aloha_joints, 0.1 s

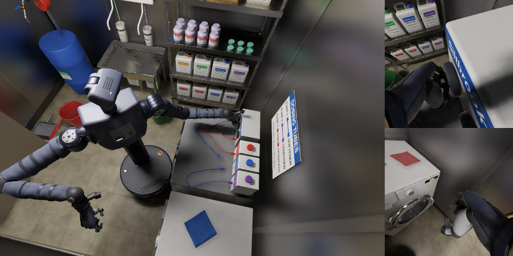R joints 81 83 -94 138 42 -64 93, 434 -290 185, 10 24 -97, 93 -36 0, 17, tips 17 24 106, 17 69 107, 6 44 74, -10 40 66, -22 39 59. L joints -8 34 56 81 4 -82 99, 245 777 36, 47 18 -86, 74 -62 27, 0, tips 9 -36 104, 19 -57 108, 6 -45 63, -10 -44 56, -22 -42 51. Torso joints 777. Base. Camera 712 49 1303, -41 28 -87, 51 86 4
[-0.137, 0.596, 0.971, 1.414, 0.074, -1.436, 1.719, 0.00, 0.009, -0.036, 0.104, 0.019, -0.057, 0.108, 0.006, -0.045, 0.063, -0.010, -0.044, 0.056, -0.022, -0.042, 0.051, 1.408, 1.455, -1.645, 2.412, 0.733, -1.116, 1.626, 0.18, 0.017, 0.024, 0.106, 0.017, 0.069, 0.107, 0.006, 0.044, 0.074, -0.010, 0.040, 0.066, -0.022, 0.039, 0.059, 0.777, 0.000, 0.000, 0.000]

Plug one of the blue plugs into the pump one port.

[-0.111, 0.622, 0.951, 1.368, 0.075, -1.414, 1.717, 0.00, 0.020, -0.058, 0.091, 0.024, -0.034, 0.091, 0.006, -0.045, 0.063, -0.010, -0.044, 0.055, -0.022, -0.041, 0.051, 1.409, 1.438, -1.644, 2.405, 0.735, -1.126, 1.631, 0.18, 0.017, 0.024, 0.106, 0.017, 0.069, 0.107, 0.006, 0.043, 0.073, -0.010, 0.040, 0.065, -0.021, 0.039, 0.059, 0.777, 0.000, 0.000, -0.001]
